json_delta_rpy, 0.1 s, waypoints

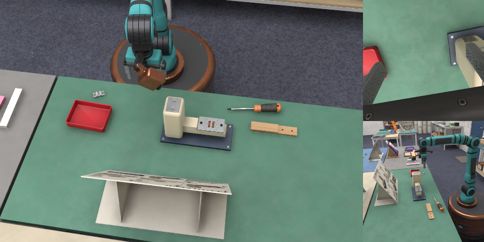R 634 85 198, 0 0 -100, 0 100 0, 110. Camera 1519 351 1295, -54 -9 -83, -14 99 -2

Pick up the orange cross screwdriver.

{"arm": {"position": {"x": -18.6, "y": 79.3, "z": -1.4}, "rotation": {"roll": 0.0, "pitch": -0.1, "yaw": 0.0}}}
